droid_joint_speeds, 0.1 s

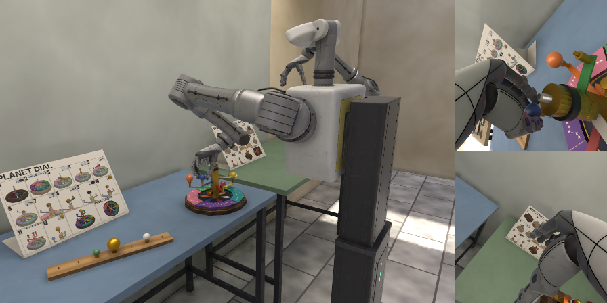R joints -8 90 58 122 98 -100 31, 408 -526 521, 0 0 -100, 100 0 0, 104, tips 9 -10 133, 25 112 135, 7 113 135, -11 113 131. L joints 99 18 -109 108 77 -100 131, 553 30 152, -16 43 -89, -87 -48 -8, 20, tips 16 -32 134, 26 -67 135, 6 -69 136, -11 -46 60. Torso joints 790. Base. Camera -329 1010 611, 58 -77 -26, -80 -60 -1

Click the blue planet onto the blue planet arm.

[0.00, -0.01, 0.01, 0.01, 0.00, -0.01, 0.00, 0.00, 0.000, 0.000, 0.000, 0.000, 0.000, 0.000, 0.000, 0.000, 0.000, 0.000, 0.000, 0.000, 0.03, 0.02, 0.02, 0.03, 0.02, -0.02, 0.00, 0.95, 0.005, 0.012, 0.005, 0.000, 0.000, 0.000, 0.000, 0.000, 0.000, 0.000, -0.003, 0.014, 0.000, 0.000, 0.000, 0.00]
